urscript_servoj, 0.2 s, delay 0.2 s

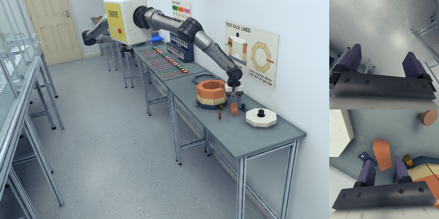R joints 17 88 -71 70 113 -40 -82, 237 -741 924, 0 0 -100, -80 61 0, 44. L joints -52 44 32 121 52 -81 31, 170 522 952, 0 0 -100, 50 -87 0, 94. Torso joints 517. Base. Camera -732 -1691 1636, 42 77 -48, 84 -53 -12
servoj([0.2924, 1.5410, -1.2316, 1.2195, 1.9741, -0.6961, -1.4387]) # right
rq_move(134) # right
servoj([-0.9107, 0.7617, 0.5582, 2.1061, 0.9061, -1.4154, 0.5480]) # left
rq_move(0) # left
set_torso([0.517])
set_base([0.000, 0.000, 0.0000])

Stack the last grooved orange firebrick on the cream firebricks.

servoj([0.2789, 1.4713, -1.2322, 1.1373, 1.9872, -0.6828, -1.4777]) # right
rq_move(153) # right
set_base([0.000, 0.000, 0.0001])
